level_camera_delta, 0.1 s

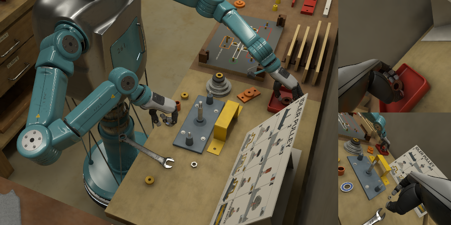R -50 883 747, 0 100 0, 100 0 -6, 11, tips 15 28 124, 15 65 125, 6 43 74. L 398 1014 956, 15 99 -8, -84 17 52, 32, tips 15 -24 124, 24 -70 126, 6 -73 125. Base. Camera 1899, -3 74 67, 100 4 0

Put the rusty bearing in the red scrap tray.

R500500500500500500501t500500500i500500500m500500500 L500500500500500500502t500501500i500498500m500498500 B500500500
